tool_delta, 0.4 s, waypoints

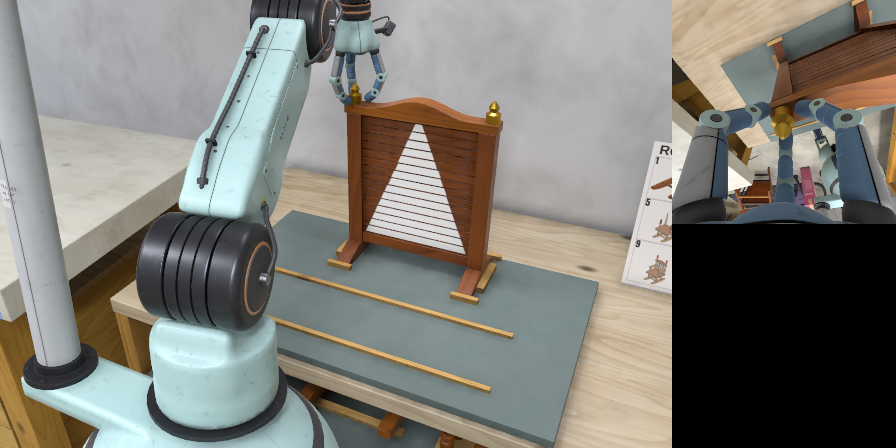R 28 407 1216, 0 100 0, 18 0 -98, 35, tips 0 -26 146, 23 10 146, -20 15 146. Base. Camera 787, -1 50 87, 100 3 0

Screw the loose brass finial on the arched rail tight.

R500500487505503500507t500497501i502503501m495500501 B500500500
